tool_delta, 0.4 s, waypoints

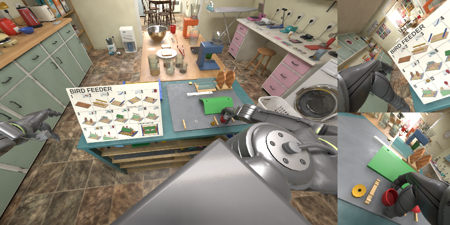R 337 562 393, 0 100 0, 6 0 100, 52, tips 12 7 104, 20 71 105, 5 72 105, -8 34 55, -18 32 50. L -417 363 220, -9 97 24, 33 26 -91, 81, tips 13 10 103, 18 -89 104, 3 -90 105, -11 -90 102, -24 -88 86. Base. Head -35 52. Camera 599, 0 79 61, 100 0 0

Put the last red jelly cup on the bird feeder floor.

R500498500500500500486t500507500i500492500m500492500r500500499l500500499 L500500500
